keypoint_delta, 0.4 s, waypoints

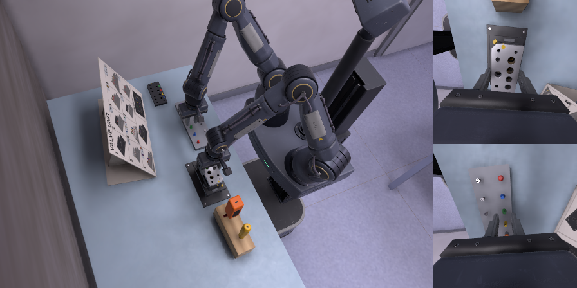R 53 1277 830, 0 100 0, -92 0 -40, 26. L 132 1230 591, 0 100 0, -92 0 -40, 58. Base. Camera 1349, 11 86 49, 99 -12 0

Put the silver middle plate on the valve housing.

R500500500504500502496500498 L500505499513499506488499495 B500500500
